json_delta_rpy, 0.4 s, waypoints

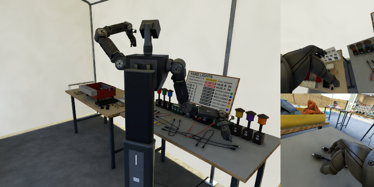R 165 -614 856, -2 -50 -87, -100 4 0, 15, tips 14 20 90, 14 59 91, 5 37 63, -8 34 55, -17 32 50. L 480 305 1501, 0 0 -100, -100 0 0, 81, tips 13 10 103, 18 -89 104, 3 -90 105, -11 -90 102, -24 -88 86. Base. Camera -1211 -461 1570, 89 36 -28, 38 -92 0

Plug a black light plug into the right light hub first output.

{"right": {"position": {"x": -9.1, "y": -19.0, "z": -8.0}, "rotation": {"roll": 0.1, "pitch": -0.4, "yaw": 2.1}, "thumb": {"thumb_x": -0.6, "thumb_y": -0.7, "thumb_z": 0.0}, "index": {"index_x": 0.3, "index_y": 0.0, "index_z": 0.5}, "middle": {"middle_x": 0.0, "middle_y": 0.1, "middle_z": -0.6}, "little": {"little_x": 0.2, "little_y": 0.0, "little_z": 0.1}}, "left": {"position": {"x": 0.2, "y": -0.2, "z": -0.1}}}
